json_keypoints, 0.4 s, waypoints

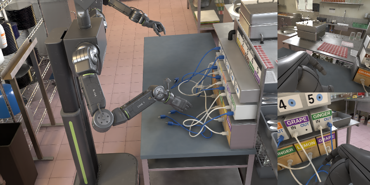R 543 -208 189, 36 64 -69, 79 -59 -14, 27, tips 13 12 104, 13 67 105, 6 36 62, -8 34 56, -18 33 50. L 446 364 332, 45 -54 -71, -76 -65 1, 15, tips 13 -20 104, 13 -59 105, 5 -36 63, -8 -34 55, -18 -33 50. Base. Camera 428 -1563 1178, -7 83 -55, 100 3 -9
{"right": {"points": [500.0, -284.5, 271.0, 524.1, -194.4, 191.9, 561.1, -222.0, 185.5], "thumb": [12.7, 12.2, 104.4], "index": [12.8, 66.9, 105.3], "middle": [5.7, 36.1, 62.0], "ring": [-8.1, 34.1, 55.6], "little": [-18.0, 33.0, 50.1]}, "left": {"points": [391.5, 429.1, 417.3, 432.6, 352.9, 332.5, 459.1, 375.3, 332.3], "thumb": [12.5, -20.3, 104.4], "index": [13.1, -58.9, 105.4], "middle": [4.8, -36.1, 62.6], "ring": [-8.0, -34.3, 55.2], "little": [-18.2, -32.5, 49.5]}, "base": [0.0, 0.0, 0.000]}

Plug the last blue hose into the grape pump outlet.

{"right": {"points": [499.2, -246.3, 253.0, 497.8, -160.9, 165.1, 544.5, -178.0, 161.8], "thumb": [12.7, 9.5, 104.4], "index": [12.8, 68.9, 105.3], "ring": [-8.1, 34.1, 55.7], "little": [-17.8, 33.1, 49.5]}, "left": {"points": [391.4, 429.1, 417.4, 432.7, 353.1, 332.6, 458.8, 375.1, 332.4], "thumb": [13.2, -20.3, 104.4], "index": [13.0, -58.9, 105.4], "middle": [4.7, -36.2, 62.7], "ring": [-8.0, -34.3, 55.3], "little": [-18.0, -32.5, 49.4]}, "base": [0.1, 0.0, 0.000]}
